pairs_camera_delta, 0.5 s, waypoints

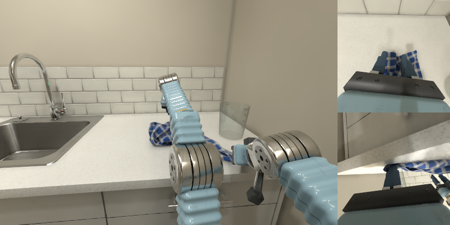R 230 144 460, 14 32 94, -98 -5 17, 0. L 27 -2 735, 12 46 88, 99 6 -16, 40. Camera 1203, 0 -96 -29

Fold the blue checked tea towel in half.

R: position x=+1 y=+5 z=+1 rotation rx=-0.2 ry=+0.0 rz=+0.0 grip=+1 | L: position x=-2 y=+0 z=+6 rotation rx=+1.1 ry=+0.0 rz=-0.7
